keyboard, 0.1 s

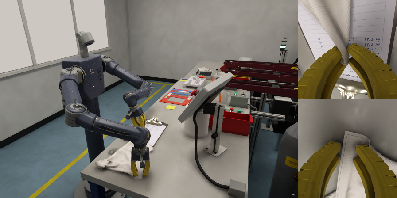R -66 795 870, -3 100 0, -100 -3 -4, 27. L -71 760 1286, 31 94 -15, -85 34 40, 1. Camera 1661, -1 38 92, 100 3 0

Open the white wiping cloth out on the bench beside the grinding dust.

R> x2
